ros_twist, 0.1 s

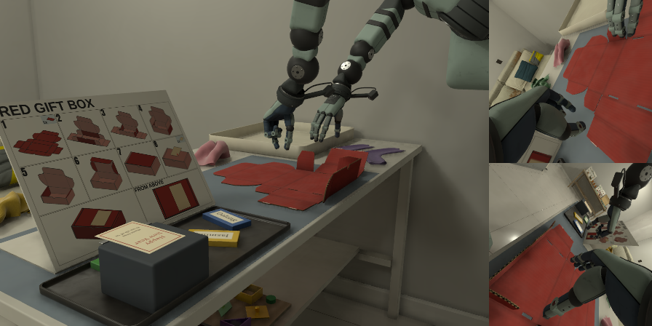R 446 -59 907, 8 1 -100, 11 99 1, 81, tips 12 -10 103, 17 89 104, 3 89 105, -11 89 102. L 471 167 915, -10 3 -99, -94 32 11, 12, tips 13 -21 104, 13 -57 105, 6 -36 63, -8 -34 56. Base. Camera -48 1101 1123, 54 -81 -23, -83 -56 1

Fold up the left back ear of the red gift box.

right_twist: {linear: {x: 0.019, y: 0.035, z: -0.113}, angular: {x: 0.00, y: 0.00, z: 0.00}}
right_gripper: {position: 0.071}
right_thumb: {thumb_x: 0.000, thumb_y: 0.035, thumb_z: 0.001}
right_index: {index_x: 0.000, index_y: -0.038, index_z: 0.001}
right_middle: {middle_x: 0.000, middle_y: -0.034, middle_z: 0.000}
right_ring: {ring_x: 0.000, ring_y: -0.035, ring_z: 0.003}
left_twist: {linear: {x: 0.032, y: 0.008, z: -0.080}, angular: {x: 0.17, y: 0.06, z: 0.12}}
left_gripper: {position: 0.012}
left_thumb: {thumb_x: 0.000, thumb_y: 0.000, thumb_z: 0.000}
left_index: {index_x: 0.000, index_y: 0.000, index_z: 0.000}
left_middle: {middle_x: 0.000, middle_y: 0.000, middle_z: 0.000}
left_ring: {ring_x: 0.000, ring_y: 0.000, ring_z: 0.000}
cmd_vel: {linear: {x: 0.000, y: 0.000}, angular: {z: 0.00}}
